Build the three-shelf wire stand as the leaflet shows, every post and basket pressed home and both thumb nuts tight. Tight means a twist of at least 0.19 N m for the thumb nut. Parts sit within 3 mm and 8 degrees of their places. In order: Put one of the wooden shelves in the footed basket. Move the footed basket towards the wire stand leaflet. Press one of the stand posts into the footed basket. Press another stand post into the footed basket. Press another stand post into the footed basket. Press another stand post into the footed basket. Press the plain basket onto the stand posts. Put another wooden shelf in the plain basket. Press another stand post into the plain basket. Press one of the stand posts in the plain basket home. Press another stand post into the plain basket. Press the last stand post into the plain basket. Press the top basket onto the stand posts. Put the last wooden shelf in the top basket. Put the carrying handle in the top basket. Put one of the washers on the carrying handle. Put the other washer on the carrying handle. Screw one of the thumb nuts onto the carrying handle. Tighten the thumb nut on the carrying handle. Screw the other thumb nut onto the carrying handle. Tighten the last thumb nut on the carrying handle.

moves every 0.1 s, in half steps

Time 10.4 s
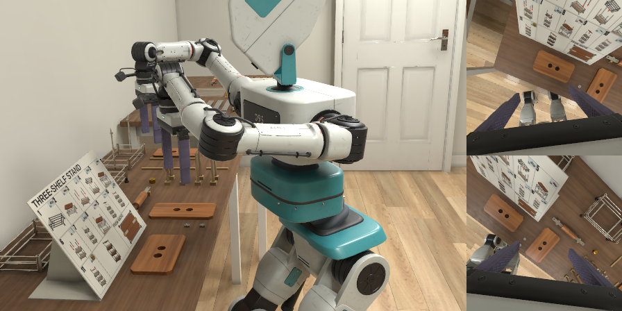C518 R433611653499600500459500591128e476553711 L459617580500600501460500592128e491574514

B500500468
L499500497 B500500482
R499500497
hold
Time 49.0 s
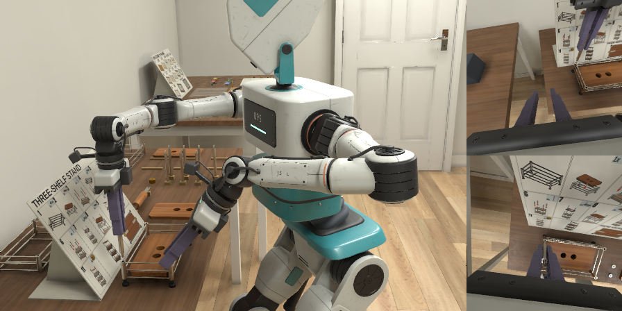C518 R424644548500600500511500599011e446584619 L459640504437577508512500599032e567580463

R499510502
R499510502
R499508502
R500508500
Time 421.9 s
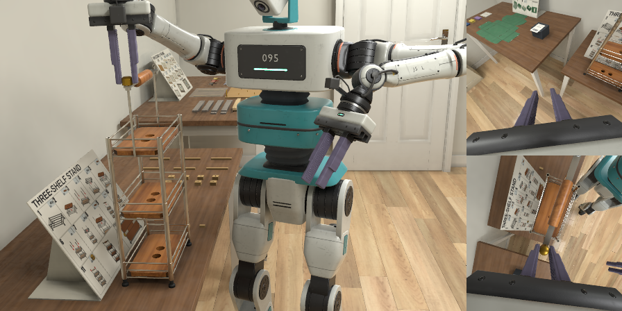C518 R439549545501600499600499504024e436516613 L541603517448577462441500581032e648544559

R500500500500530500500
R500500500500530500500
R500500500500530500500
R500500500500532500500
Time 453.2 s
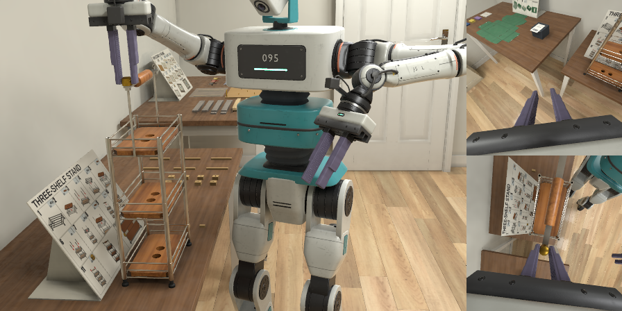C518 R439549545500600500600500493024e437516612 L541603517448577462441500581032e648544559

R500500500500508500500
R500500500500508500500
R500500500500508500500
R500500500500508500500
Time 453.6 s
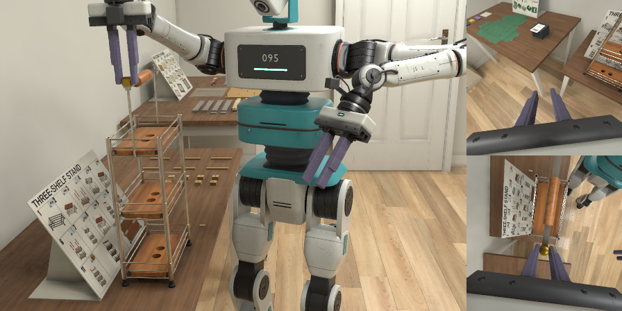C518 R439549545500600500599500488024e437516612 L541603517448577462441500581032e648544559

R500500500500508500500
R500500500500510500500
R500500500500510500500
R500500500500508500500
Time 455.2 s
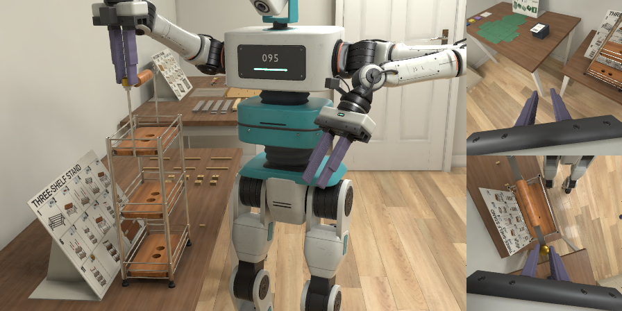C518 R439549545501600500582499442024e437516613 L541603517448577462441500581032e648544559

R500500500500518500500
R501500498500512500500
hold
hold
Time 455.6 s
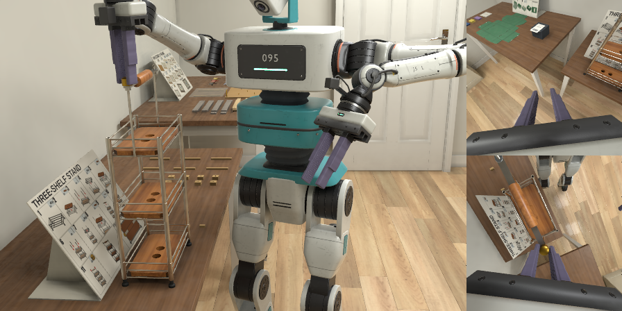C518 R439549545501600500576499435024e437515612 L541603517448577462441500581032e648544559

R500500500498510499500
R500500500498536499500
R500500500501560498500
R500500500501568498500
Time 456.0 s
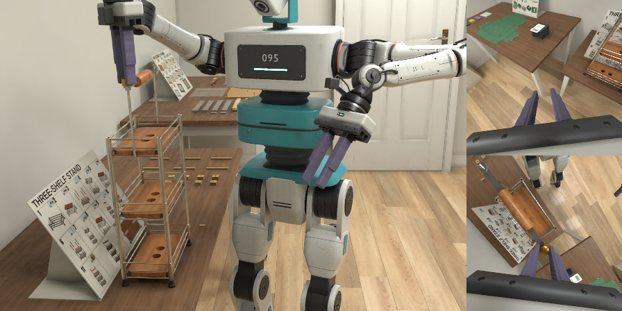C518 R439549545501600499559499419024e437515613 L541603517448577462441500581032e648544559

R499500497500570500500
R499500497498570499500
R501500498498570499500
R501500498499570497500
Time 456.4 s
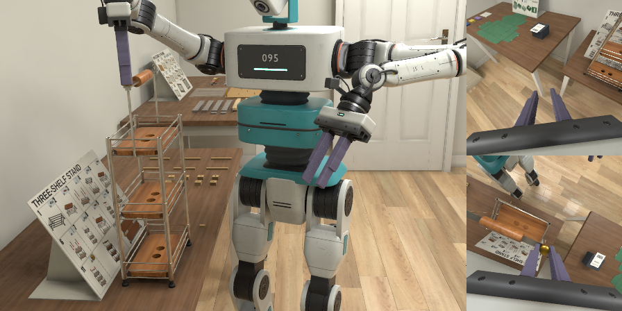C518 R439549545501600499511498401025e437515613 L541603517448577462441500581032e648544559

R501500498499570497500
R501500498498570499500
R498500499500570500500
R498500499500570500500
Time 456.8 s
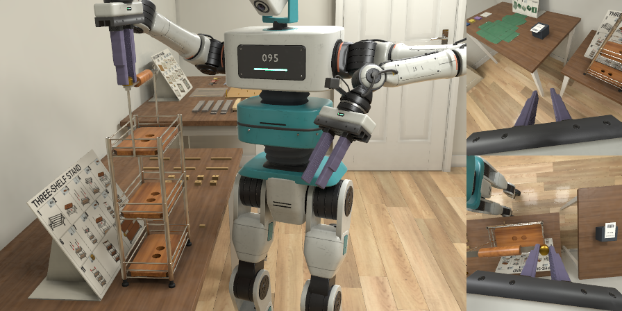C518 R439549545501600498461499408024e437514613 L541603517448577462441500581032e648544559

R498500499500564500500
R498500499498546499500
R500500500498530499500
R500500500500524500500
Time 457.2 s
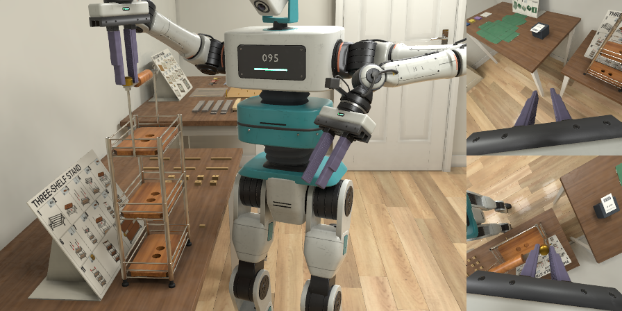C518 R439549545501600497431499428024e436514614 L541603517448577462441500581032e648544559

R500500500500524500500
R500500500500524500500
R498500499500524500500
R500500500500524500500
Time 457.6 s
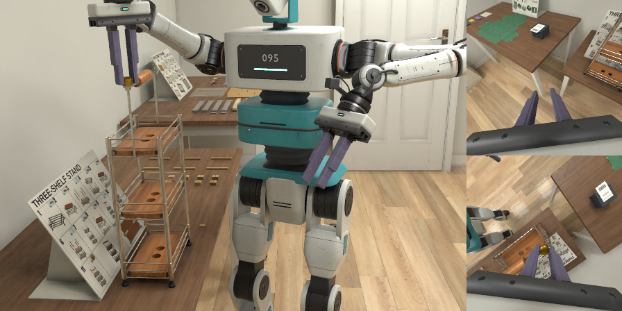C518 R439549545501600498419499441024e436514614 L541603517448577462441500581032e648544559

R501500498500522500500
R499500497500520500500
hold
hold
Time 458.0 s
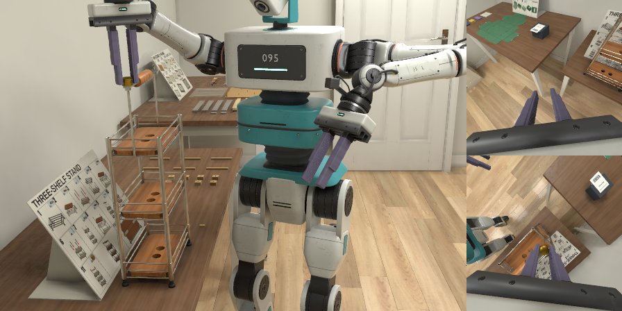C518 R439549545500600498413499451024e437514614 L541603517448577462441500581032e648544559

R500500500500500500514
hold
hold
hold
hold
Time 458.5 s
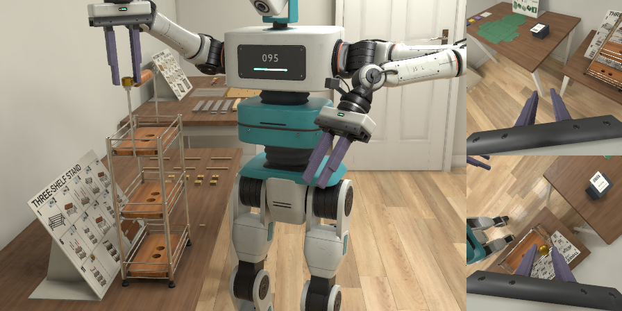C518 R439549545500600498413499451038e437514614 L541603517448577462441500581032e648544559

hold
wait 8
R500500500500490500500
R500500500500466500500
R500500500500448500500
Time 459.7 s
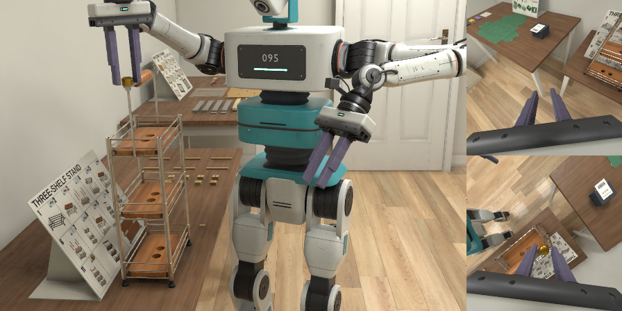C518 R439549545501600498422499437038e437514614 L541603517448577462441500581032e648544559

R500500500499440502500
R500500500499438502500
R500500500500438500500
R501500498502438501500
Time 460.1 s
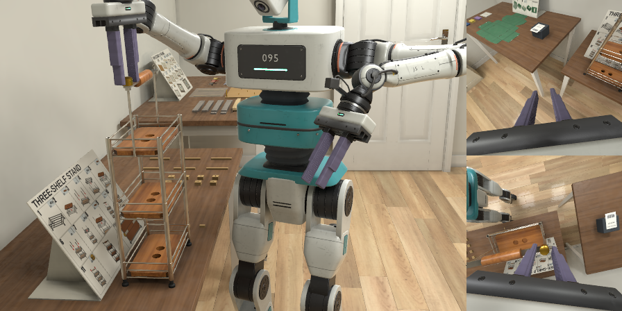C518 R439549545501600498458499409038e436514614 L541603517448577462441500581032e648544559

R501502498501438503500
R500502500499440502500
R499500502500440500500
R500500500500438500500
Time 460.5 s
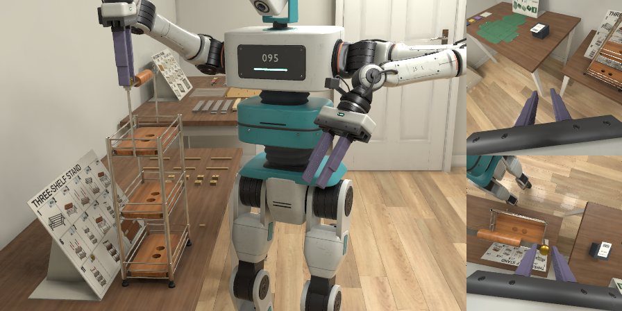C518 R439549545501600499503499400038e437515613 L541603517448577462441500581032e648544559

R501500498500438500500
R500500500499438502500
R500500500499440502500
R500500500499440502500
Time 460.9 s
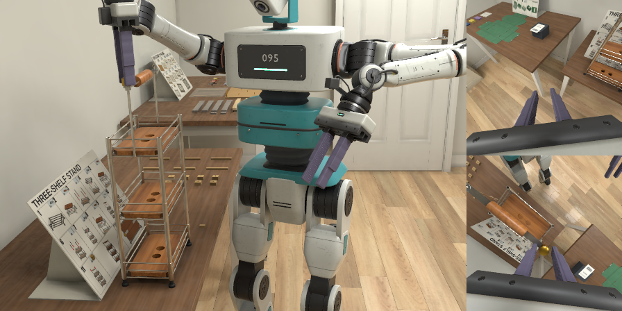C518 R439550545501600499548498412038e436516613 L541603517448577462441500581032e648544559

R500500500500438500500
R500500500500438500500
R500500500502438501500
R500500500501438503500
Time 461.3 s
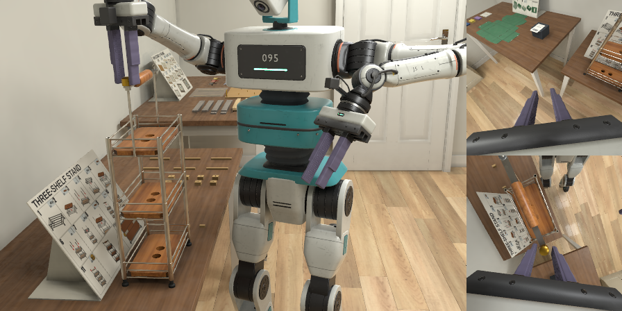C518 R439549545501600500583499444038e437516612 L541603517448577462441500581032e648544559

R498500499499440502500
R497500501500440500500
R499500502500438500500
R500500500500438500500
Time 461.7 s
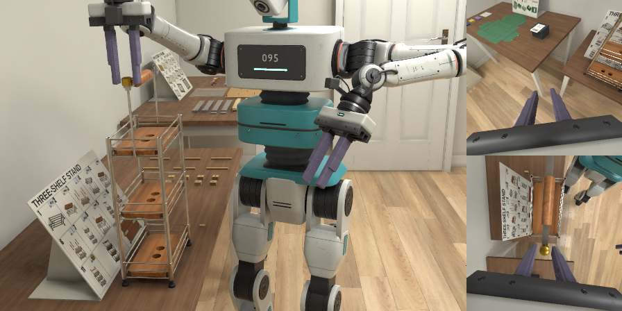C518 R439549545500600499599500487038e436517612 L541603517448577463441500581032e648544559

R500500500500440500500
R501500498500440500500
R501500498499438502500
R500500500499438502500
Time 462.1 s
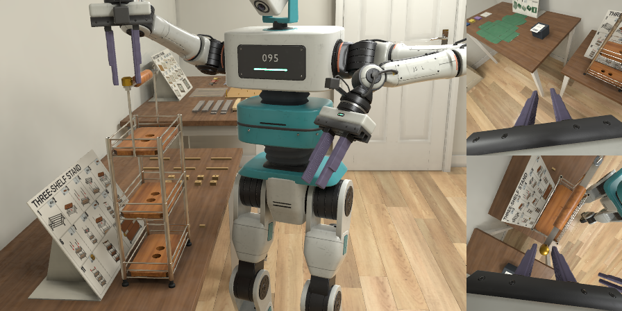C518 R439549545500600499595500532038e436517612 L541603517448577463441500581032e648544559

R500500500500448500500
R500500500500472500500
hold
hold
hold
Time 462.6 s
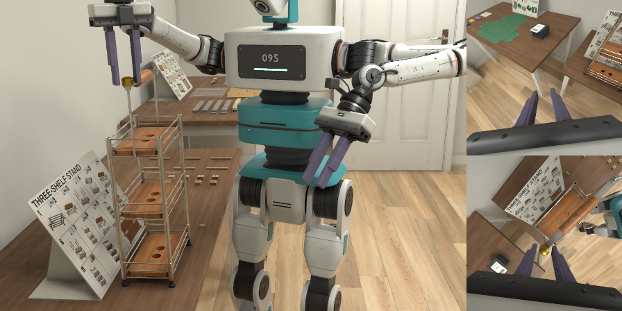C518 R439549545500600499587500549038e436517612 L541603517448577462441500581032e648544559

R502500501
hold
hold
R500500500500500500497
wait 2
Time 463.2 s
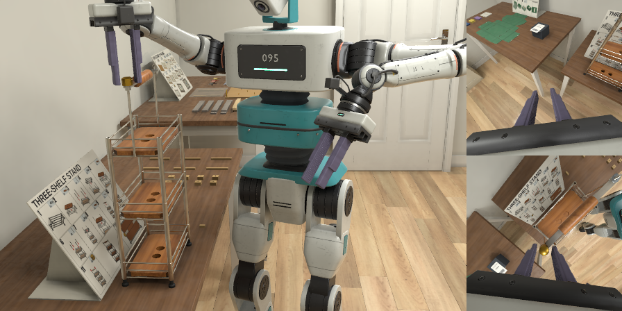C518 R439549545500600499587500549038e436517613 L541603517448577462441500581032e648544559

hold
R500500500500500500497
hold
R500500500500500500497
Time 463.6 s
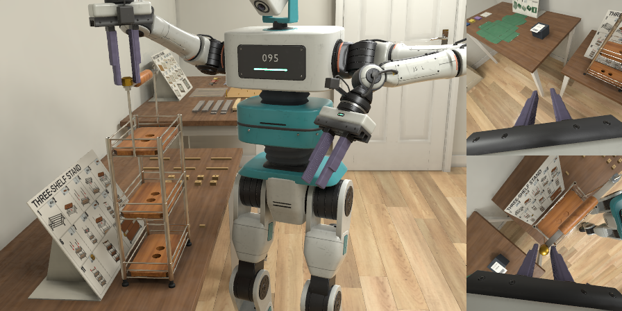C518 R439549545500600499587500549032e436517613 L541603517448577462441500581032e648544559

hold
R500500500500500500497
hold
R500500500500500500497
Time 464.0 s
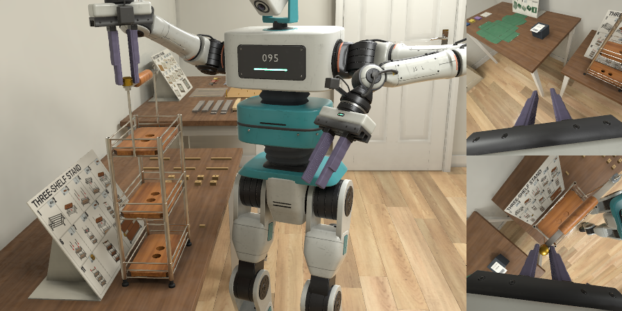C518 R439549545500600499587500549026e436517613 L541603517448577462441500581032e648544559

hold
R500500500500500500497
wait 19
R500500500500512500500
R500500500500542500500
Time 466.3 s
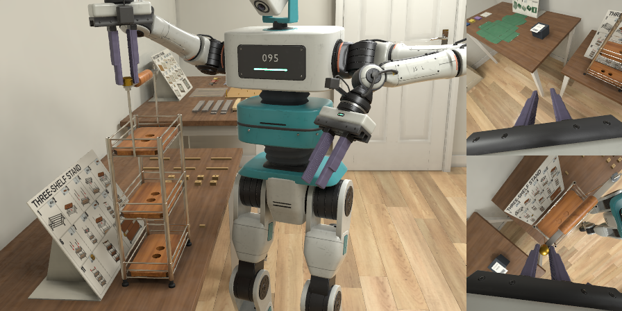C518 R439549545500600499589500546025e436517613 L541603517448577462441500581032e648544559

R500500500501568498500
R500500500501570498500
R500500500500552500500
R500500500500536500500
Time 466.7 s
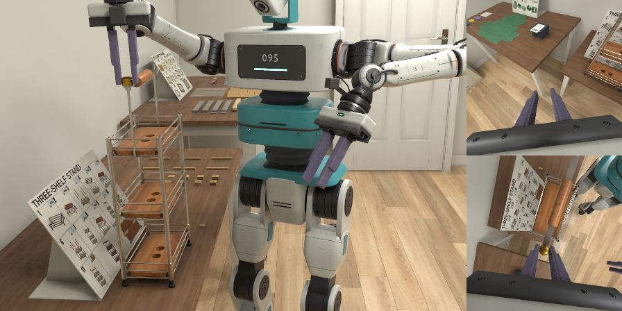C518 R439549545501600499600500502025e436516612 L541603517448577462441500581032e648544559

R500500500500528500500
R500500500500526500500
R500500500500526500500
R500500500500528500500
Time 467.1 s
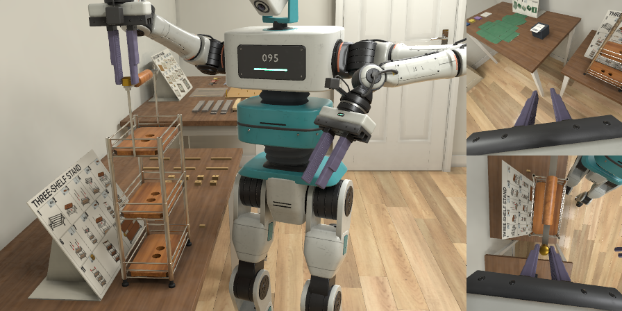C518 R439549545500600499598500482025e436516612 L541603517448577463441500581032e648544559

R500500500500528500500
R500500500500526500500
R500500500500534500500
R500500500499554497500
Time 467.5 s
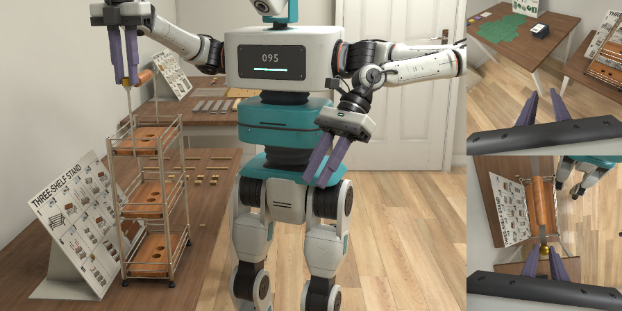C518 R439550545500600499592500460025e436516612 L541603517448577462441500581032e648544559

R500500500499572497500
R500500500500572500500
R500500500500552500500
R500500500501534498500
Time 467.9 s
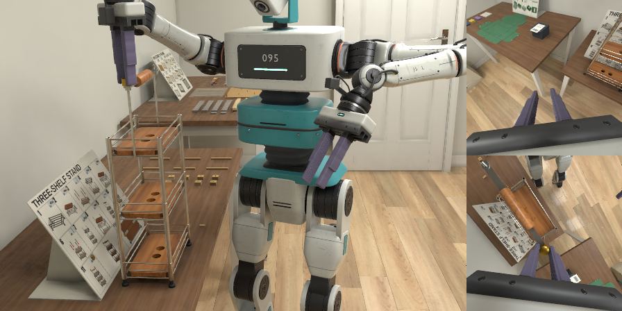C518 R439550545500600499564499423025e436516613 L541603517448577462441500581032e648544559

R500500500501528498500
R500500500500526500500
R500500500500526500500
R500500500498526499500
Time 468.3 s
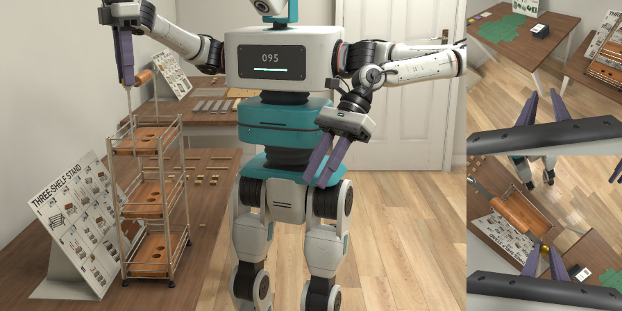C518 R439550545501600499547499412025e437516613 L541603517448577462441500581032e648544559

R502500501498526499500
R500500500500528500500
R500500500500492500500
hold
